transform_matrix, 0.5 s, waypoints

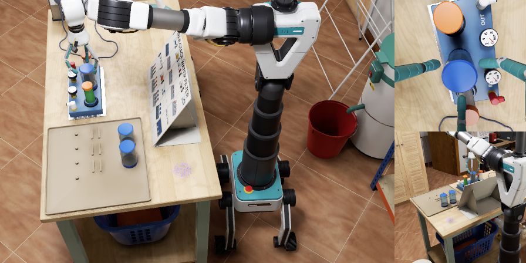R -145 -749 1008, 0 0 -100, -56 -83 0, 71, tips 0 -43 199, 37 19 199, -35 23 199. Base. Camera 1321 -378 2414, -62 4 -78, 5 100 1
matrix: 0.827 -0.563 0.002 -0.145 -0.563 -0.827 0.002 -0.749 0.000 -0.002 -1.000 1.008; gripper: 0.071; thumb: 0.000 -0.043 0.199; index: 0.037 0.019 0.199; middle: -0.035 0.023 0.199
base: 0.000 0.000 0.000

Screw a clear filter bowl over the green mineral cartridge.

matrix: 0.988 -0.152 0.000 -0.106 -0.152 -0.988 0.001 -0.765 0.000 -0.001 -1.000 1.079; gripper: 0.073; thumb: 0.000 -0.043 0.200; index: 0.037 0.021 0.200; middle: -0.036 0.022 0.200
